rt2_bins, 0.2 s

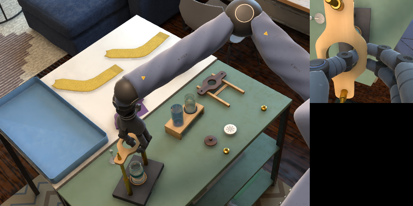R 694 243 283, 0 -2 -100, -86 -50 1, 6, tips 0 -14 176, 15 14 178, -15 15 177. Camera -234 614 1576, 60 -31 -73, -56 -82 -11

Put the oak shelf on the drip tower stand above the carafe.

0 128 128 124 128 128 128 255 128 128 128 128 128 128 128 128 128
